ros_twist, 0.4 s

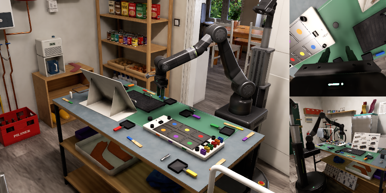R 499 -342 163, -1 0 -100, -43 -90 0, 52. Base. Camera 1712 746 875, -64 -65 -40, -71 70 1

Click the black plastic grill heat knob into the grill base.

twist: {linear: {x: 0.125, y: -0.055, z: -0.195}, angular: {x: 0.00, y: 0.00, z: -0.68}}
gripper: {position: 0.052}
cmd_vel: {linear: {x: 0.000, y: 0.000}, angular: {z: 0.000}}
